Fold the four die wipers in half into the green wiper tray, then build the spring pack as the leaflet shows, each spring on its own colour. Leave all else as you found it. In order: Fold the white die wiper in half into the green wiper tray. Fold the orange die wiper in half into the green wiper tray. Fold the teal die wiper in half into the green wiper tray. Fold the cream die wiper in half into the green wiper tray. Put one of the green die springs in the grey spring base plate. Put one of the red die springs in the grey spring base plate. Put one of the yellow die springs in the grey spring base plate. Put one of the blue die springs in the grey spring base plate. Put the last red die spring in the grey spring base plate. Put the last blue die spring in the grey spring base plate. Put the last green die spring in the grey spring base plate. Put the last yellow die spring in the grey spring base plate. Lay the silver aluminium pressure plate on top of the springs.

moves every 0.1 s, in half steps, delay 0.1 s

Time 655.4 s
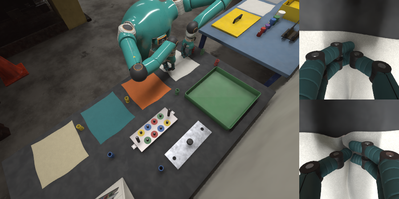C559 R526692431498600503432496574000t500496641i512507644m488508644e481633370 L560691462498600503568504426000t500499642i512499644m488499645e618601498

L500502500t500525503i500478502m500482501
L500506502m500476502
L500506500t500518501i500483501m500482501
L500506500
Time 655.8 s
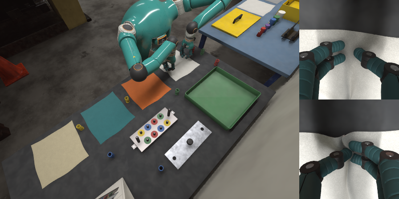C559 R526692430498600503432496574000t500496641i512507644m488508644e481633370 L560691462498600503568504427025t500522645i512480646m488480646e618601498

L500506500
L500506500t500504501
L500508498t500505501m500499500
L500512498i500499500
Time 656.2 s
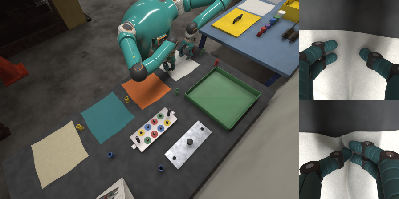C559 R526692430498600503432497574000t500496641i512507644m488508644e481633370 L560692462498600503568503427035t500525644i512473646m488473647e618602497

L500512500t500503501i500501500m500501500
L500512500t500499501i500503500m500504500
Lt500494500i500506499m500507499
Lt500489498i500510498m500510498
Lt500487497i500512497m500512497
Lt500483494i500514496m500514496
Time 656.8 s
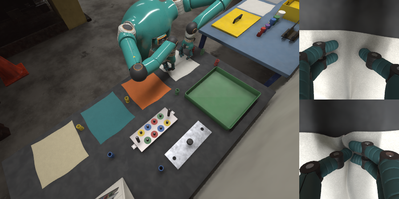C559 R526692430498600503432496574000t500496641i512507644m488508644e481633370 L560692461499600502568502427027t500522644i512479645m488478646e618602497

Lt500483495i500511497m500511497
Lt500487496
L500506500t500498501i500502501m500502501
Lt500502503i500500502
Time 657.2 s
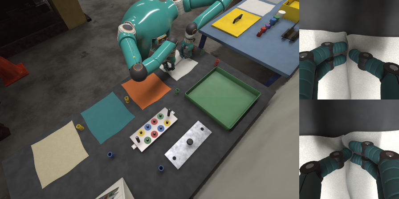C559 R526692430498600503432497574000t500496641i512507644m488508644e481633370 L560693462498600503568503427000t500507640i512490642m488489642e618603497

Lt500505503i500498502m500498502
Lt500509505i500493504m500493504
Lt500512505i500492504m500493504
Lt500509505i500495504m500496504
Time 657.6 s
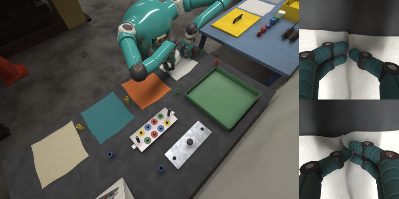C559 R526692430498600503432496574000t500496641i512507644m488508644e481633370 L560692462498600503568504427004t500510642i512489644m488488644e618602497

Lt500502502i500498502m500498502
Lt500496499i500503499m500503499
Lt500494499i500504499m500504499
hold
Lt500490496i500508497m500508497
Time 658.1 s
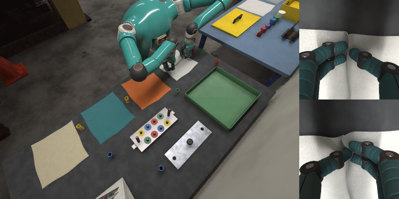C559 R526692430498600503432496574000t500496641i512507644m488508644e481633370 L560692462498600503568503427001t500507643i512490644m488489645e618602497

Lt500488494i500511496m500511496
Lt500484491i500515494m500512495
Lt500482490i500516494m500514494
Lt500480488i500517493m500515493
Lt500480488m500515493
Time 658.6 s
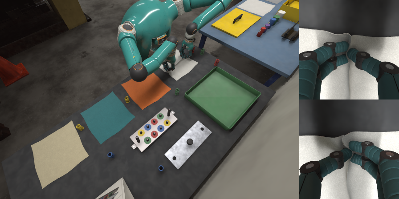C559 R526692430498600503432496574000t500496641i512507644m488508644e481633370 L560693462498600503568503427000t500505642i512492644m488493644e618602497

L500508502i500517492
hold
Lm500515492
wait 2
R500492500 L500500502
R498482500498500500500 L500488504500500500500
R498470498496500498500 L500472502498500498500t500480488m500516493
R500462498 L500460500496500498500
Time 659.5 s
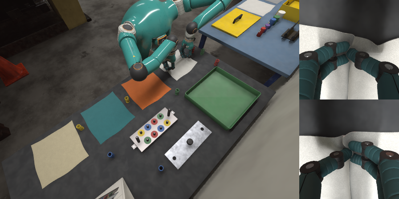C559 R526689430499600502432498574000t500496641i512507644m488508644e481631370 L560690462499600502568503427000t500504642i512493644m488493644e618601498

R500456500498500498500 L502454500496502498500i500517492
R500452500496500498500 L502450498496502498500t500480487m500516492
R500448500495500495500 L502446498496500496500t500479487e489464523
R502444498495500495500 L500446498495500493500e488462521
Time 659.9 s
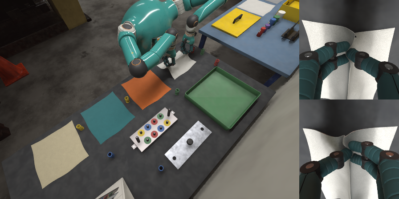C559 R526678430501600499432502574000t500496641i512507644m488508644e481624371 L560679461501600499568499426000t500504642i512493644m488494644e616594503

R502444496493500493500 L500444498495500493500e489466523
R503444494493500493500m500482491 L502444496495500495500e491470525
R503446492495500495500 L505446495493500493500
R505450491495500495500 L505450493493500493500
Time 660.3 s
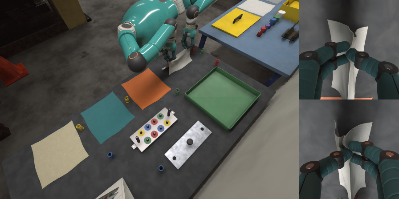C559 R527666429506600494433508573000t500496641i512507644m488508644e480615372 L561666461506600494567491426000t500504642i512493644m488493644e614587509

R505456491493500493500 L507456493493500493500
R505460489491500493500i500483492 L507460491493500493500m500517492
R510464485489502491500 L512462485491500491500
R514466480487502488500e489470505 L517466478487500488500i500518492
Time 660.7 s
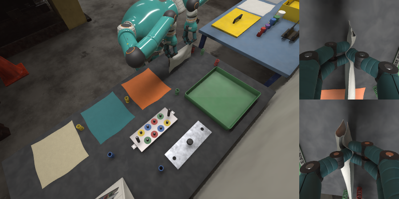C559 R529656426513598487434519573000t500496641i512507644m488508644e479609373 L563656457513598486566481427000t500504642i512493644m488494644e612583512

R517468472485502488500 L522470470485500486500e502504498
R522470466485502488500t500520488 L526474467485502486500e504508496
R524476465487502488500m500482491 L528480465487502488500i500518491m500517491
R522480464487500488500i500483491 L528480465489500491500t500478487
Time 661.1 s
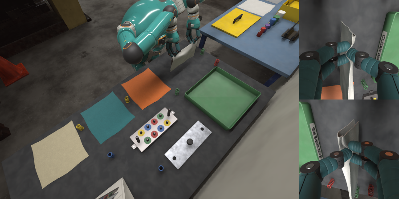C559 R533650419521595478437530571000t500497642i512507644m488508644e477605374 L568651451521595477563469429000t500504642i512494644m488494644e613584512

R518488470489500491500m500481491 L523488473491500491500
R515492478493502495500i500482491 L516494480493500493500
R508498487496502498500 L509498489t500478486
R502500496t500520487 Lm500518491
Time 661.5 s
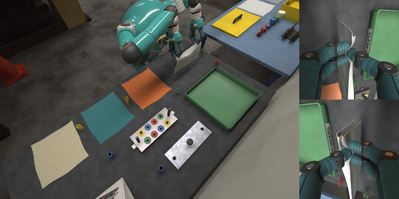C559 R537648414525593472439537570000t500496642i512507644m488507645e476605373 L572649446525593472562463431000t500504642i512493645m488494645e613584511

hold
hold
hold
hold
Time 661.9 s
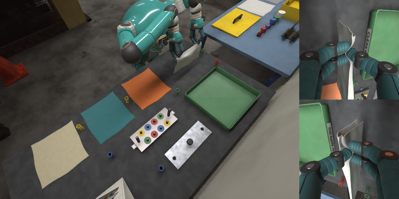C559 R537648414525593472439538570000t500496642i512507644m488507645e476604373 L572648446525593472562463431000t500504642i512493645m488494645e613584511

hold
hold
hold
hold
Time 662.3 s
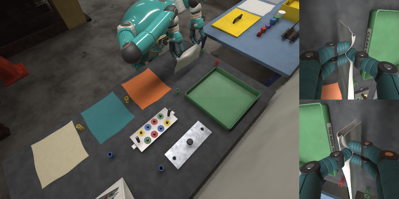C559 R537648414525593472439538570000t500496642i512507644m488507645e476604373 L572649446525593472562463431000t500504642i512493645m488494645e613584511

hold
hold
R505500491498500500500 L509500493500500498500
R514498480496500498500 L516498482498500498500
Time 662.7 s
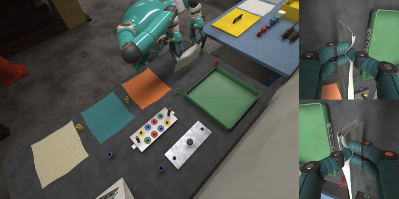C559 R537647414525592471439538569000t500496642i512507644m488507645e476605373 L572648445525593472561462431000t500504642i512493645m488493645e613584511

R524498467496500496500 L526498469496500496500
R531498459495500495500 L533496462495500493500
R536498452493500495500 L538496452493500493500e501504492
R538498448493500493500 L542498447491500493500e501506490
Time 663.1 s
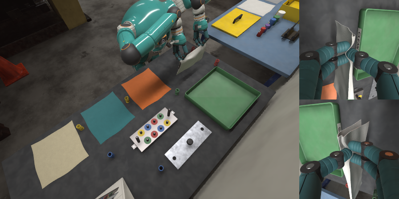C559 R544646405529590468440543568000t500496642i512507644m488507645e475606373 L579647436529590468560457432000t500504642i512493645m488494645e613585509

R541496444493500493500 L545498445491500493500e504510486
R543496443491500493500 L545500445493500493500e504510484
R545498443491500493500 L544500447493500493500e502510484
R545500443491500491500 L544502449491500493500e502512484
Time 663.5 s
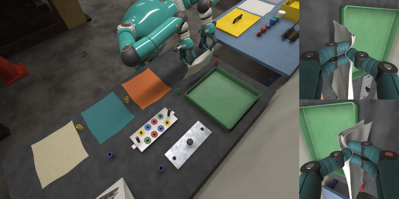C559 R553645393533587463443550565000t500496642i512507644m488507645e475609372 L589647424533587463558451435000t500504642i512493645m488494645e614587506

R543500445491500491500 L544500449491500491500e502512484
R542502447491500493500 L544500447491500491500e500510482
R542502447491500493500 L544502447491500493500
R542502449491500491500 L544500447491500493500
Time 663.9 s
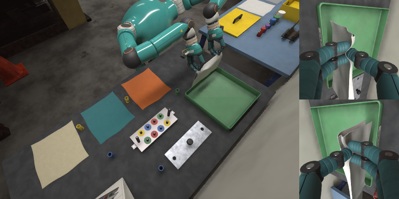C559 R563645381538582457446557562000t500496642i512506644m488507645e477611372 L598646413538582458555443439000t500504642i512493645m488494645e614590502

R542502449493500493500 L546500447491500493500
R542502447493500493500 L546502447493500493500
R545502445491500493500 L546504447493500491500
R545504445491500493500 L546508447491502491500e497512475
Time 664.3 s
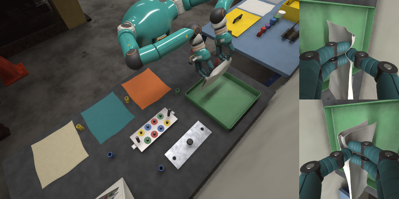C559 R574645368542577452449564558000t500496642i512506644m488507645e480613372 L609647399543577453551436442000t500504642i512493645m488493645e614593496

R545506445493500491500 L546508447491502493500e497512477
R547510443493500491500 L546510449493500493500e497516475
R547516441491500493500 L546512447493500493500e495520471
R545516443491500493500 L547510445491500493500
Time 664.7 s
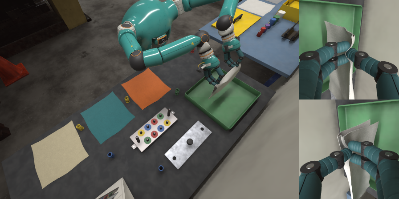C559 R583647358546573449452569555000t500497642i512506644m488507645e484616373 L618648389546573449548432445000t500504642i512493645m488493645e613597490

R545518445493500493500e523512507 L547514445491500493500
R545516445491500493500 L546516447491500493500
R542516447491500493500 L546518449493500493500
R540520450493500493500 L544522451493500493500
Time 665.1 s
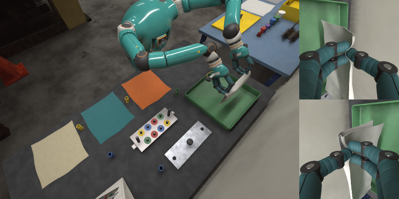C559 R593650346549567445455574550000t500497642i512506644m488507645e490619375 L628651378549568445545426449000t500504642i512493645m488493645e611602483

R538522452493500493500 L544524453493500493500
R536528454495500493500 L541530456493500493500
R531534457495500495500 L537534462i500519490
R526538463 L534538466496500496500
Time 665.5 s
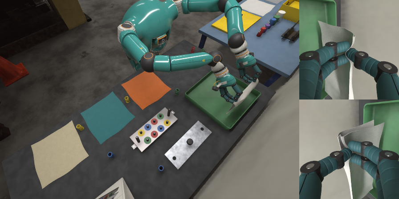C559 R601655337552563442458578548000t500497642i512506645m488507645e497624377 L636657368551564442542423452000t500504642i512493645m488493645e609610476

R522536470496500498500 L527532475
R514528480 L518524484498500498500
R505520491 L509516495
R496516500500500500500 L502512504500500500500
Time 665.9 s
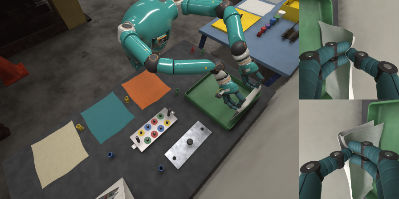C559 R604661333552562441459579546000t500497642i512506645m488507645e500628379 L639662364552562442541422453000t500504642i512493645m488493645e607615472

R491518507502500502500 L497516510502500502500
R487522509504500502500 L492520513504500502500
R487526511506500503500 L490524515504500502500
R484526512505500505500 L490524517504500502500
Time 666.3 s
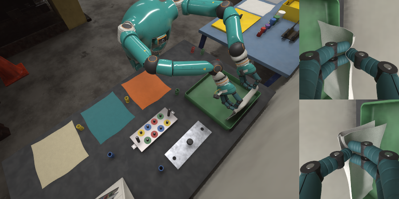C559 R602666335551564443458576548000t500497642i512506645m488507645e498629378 L637666366551564443542424452000t500504642i512493645m488493645e608615474

R482526514504502504500 L488526519505500505500e505496507
R482526516504502504500 L486524520505500505500
R482526516505500505500 L486524520505500505500
R482524516505500505500 L488522521505498505500
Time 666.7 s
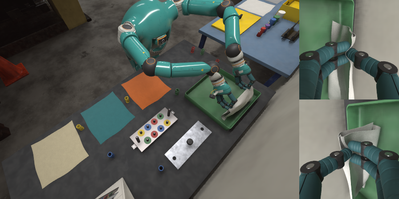C559 R599671339549568445455574551000t500497642i512506645m488507645e496631376 L634671370549568445545427449000t500504642i512493645m488493645e610615475

R482526518505500505500 L487524523505500505500
R482524516505500505500 L488524521505500505500
R484526516505500505500 L490526521505500505500
R484528516505500505500e492500497 L490528521505500505500
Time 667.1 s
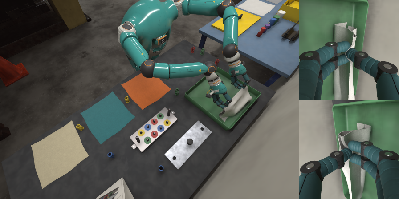C559 R596675343547571448453571553000t500497642i512506645m488507645e493633375 L631676374546571447547430447000t500504642i512493645m488493645e611615477

R484528516505502507500e494500497 L490526521505498505500
R484526514505502505500 L490524521505498505500
R482530516507500505500 L490528521507500505500
R482524514505500505500 L490522517505500505500
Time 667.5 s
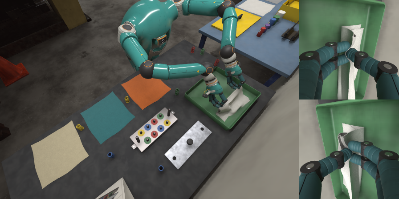C559 R593680347545575451451567556000t500496642i512506645m488507645e492633374 L628681378544575450550434444000t500504642i512493645m488494645e612616478

R482528514505500505500 L488526519505500505500
R482528514505500505500 L490528521506500503500
R484524514504502504500 L490524519506500503500
R484522514504502504500 L490522515
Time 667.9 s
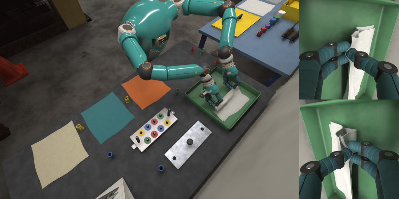C559 R589686350542577453449563558000t500496642i512506644m488507645e490635374 L625686382542578453551437442000t500504642i512493645m488494645e613618479

R487518511 L493518511502498502500
R491512505502500502500 L495514509502500502500
R494508501
hold
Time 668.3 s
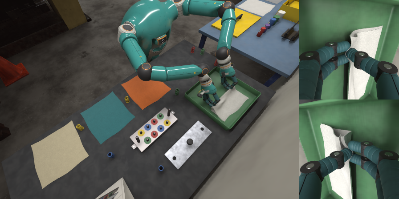C559 R588688352541579454448562559000t500496642i512506645m488507645e490636374 L623689383541579454552438441000t500504642i512493645m488494645e614619480

hold
hold
R496504502 L499504506
R491506505 L497504510
R489504507 L497504512e500490502
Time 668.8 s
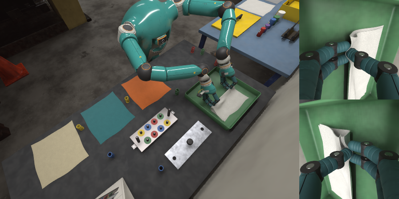C559 R587689353541579454448562559000t500496642i512506645m488507645e489636373 L622689384541579454552438441000t500504642i512493645m488494645e614619480

R491502505 L497504510i500518491e500492502
R494502501t500514492i500488494m500487494 L497502506t500485491i500513494m500513494
R496502500t500499500i500499499m500499499 L502500504t500500499i500502499m500501499
R498496498t500487504i500510502m500509502 L504496502t500513503i500491502m500490502
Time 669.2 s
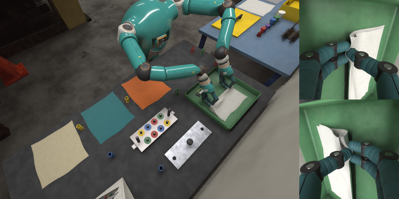C559 R586688354541579454448562559000t500495642i512507645m488508645e488636373 L622689385541579454552438441000t500506643i512493645m488493645e614617481

R498494498i500508502m500508502 L502494502t500511503i500492502m500492502
R498496500t500480503i500515502m500515502 L500494500t500519503i500484502m500485502
R500496502t500489501i500510501m500509501 L498494500t500511501i500490501m500490501
R497496508t500494500i500506500m500506500 L494494503t500506500i500494500m500494500
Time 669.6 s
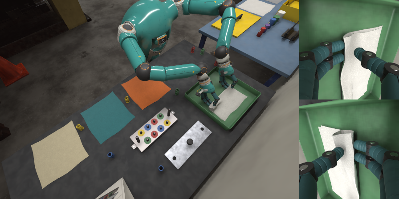C559 R586687353541579454448562559025t500478646i512520647m488520647e488635373 L622688385541579454552438441025t500522646i512480647m488480647e614617481

R492494513 L489494511
R488492517t500501500 L486492516
R484490518 L486490520
R482486520 L483486522
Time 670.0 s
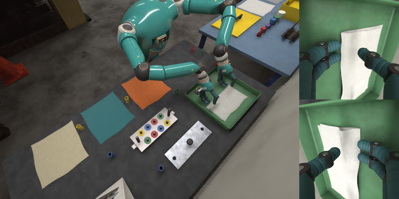C559 R583685357541579454448562559027t500478646i512521647m488521647e486634372 L619686389541579454552438441027t500523645i512479647m488479647e615615483

R481480522t500499500i500501500m500501500 L481480522502500500500t500501500i500499500m500499500
R481468524504500502500 L481468524504500502500
R481456524507500505500t500498500i500502500m500502500 L479458524505500505500t500502500i500498500m500498500
R481452524507500507500 L479454524507500507500
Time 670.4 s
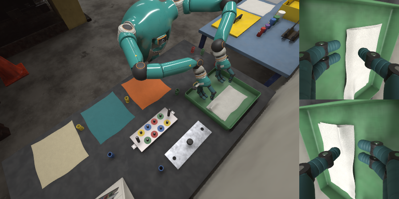C559 R579679362540580456447560560028t500477646i512522647m488522647e483630371 L615680394540580455553440440029t500524645i512478647m488478647e616610487

R479454524507500507500t500498500i500502500m500502500 L479452522507500507500t500502500i500497500m500498500e496466514
R479454524507500507500i500502500 L481454522507498507500i500498500m500498500e494464513
R481458522507500507500 L484458520507500505500
R490472513 L488474513505500505500
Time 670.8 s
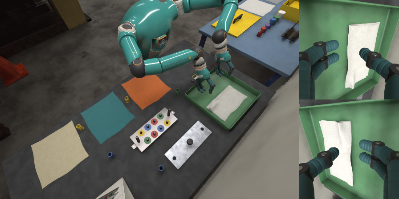C559 R574669367536584460444554563032t500475646i512524647m488524647e482624371 L610670399536584460556446437033t500525645i512476647m488476647e615603490

hold
hold
hold
R487494505502500502500t500499500 L487494505502500500500
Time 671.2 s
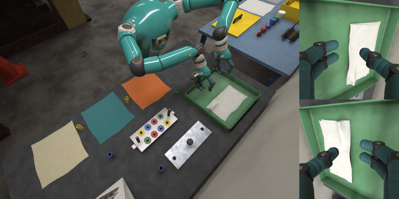C559 R574668367535585461444553564032t500475646i512524647m488524647e482624371 L610669399535585461556447436033t500525645i512476647m488475647e615603491

R473486511504500502500i500501500m500501500 L473486511504500502500t500501500i500499500m500499500
R458478517505500505500t500499500 L458478517505500505500
R445476522509502507500t500498500i500502500m500502500 L445474522509502507500t500502500i500498500m500498500
R436474527511502509500e460472495 L435472523511502509500
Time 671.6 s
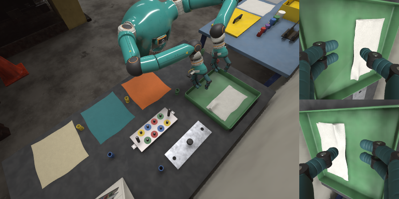C559 R565664371532588464443548566035t500474646i512525647m488525647e476621370 L601665403532588464558452434035t500526646i512475647m488474647e614600490

R428474528511502511500t500498500i500502500m500502500 L429472522511502509500t500502500i500498500m500498500
R425476525511500511500 L425476519511500509500
R427486522513500510500t500499500 L425482517513500510500
R426490516513502510500i500501500m500501500 L426486516511502509500t500501500
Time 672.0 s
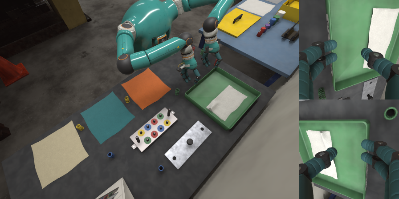C559 R547658377525593472440537570038t500472646i512527647m488527647e465616369 L583659408525593473561463429039t500528646i512473647m488473647e610595487

R424498513511502509500 L426494514511502509500
R422500511509502509500 L424500509511500509500
R418502509509502509500 L421504505509502509500e468492464
R415506504511502509500 L419508503509502509500e464492462
